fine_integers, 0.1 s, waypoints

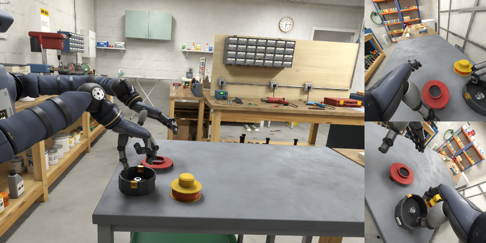R 573 -276 82, 12 -11 -99, 94 32 8, 53, tips 15 13 125, 23 80 126, 7 80 126, -10 40 66, -22 39 60. L 633 -102 106, 7 -50 -86, -99 3 -10, 96, tips 15 31 112, 21 -124 112, 4 -125 113, -13 -124 109, -29 -120 89. Camera 550 -947 371, 20 95 -24, 98 -20 6
57277,-27582,8195,17379,24186,-190,5270,1470,1266,12476,2338,8029,12578,668,8041,12570,-986,4036,6577,-2152,3922,5960,63337,-10232,10582,19038,-20184,6146,9600,1507,3060,11194,2099,-12390,11207,406,-12481,11340,-1251,-12440,10940,-2922,-12008,8932

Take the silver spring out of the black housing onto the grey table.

57278,-27581,6695,17414,24209,-174,3609,1468,1993,12426,2339,7341,12530,670,7355,12517,-989,4045,6570,-2108,3901,5962,63353,-10165,10544,19039,-20183,6140,9600,1541,2968,11270,2111,-12425,11155,414,-12416,11382,-1244,-12413,11024,-2930,-12059,8875
